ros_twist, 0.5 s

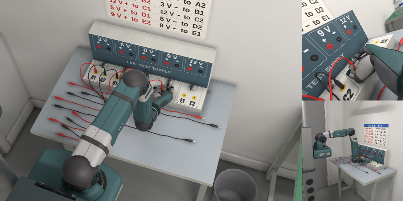R 684 -49 65, 84 49 -23, 50 -87 0, 1, tips 18 35 106, 19 58 108, 7 46 63. Base. Camera -316 -374 1517, 52 20 -83, 36 -93 0

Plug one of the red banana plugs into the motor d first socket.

twist: {linear: {x: 0.002, y: 0.000, z: 0.023}, angular: {x: 0.00, y: 0.00, z: 0.00}}
gripper: {position: 0.000}
thumb: {thumb_x: -0.001, thumb_y: 0.008, thumb_z: -0.002}
index: {index_x: 0.002, index_y: -0.007, index_z: 0.000}
middle: {middle_x: 0.000, middle_y: -0.004, middle_z: 0.024}
cmd_vel: {linear: {x: 0.000, y: 0.000}, angular: {z: 0.000}}
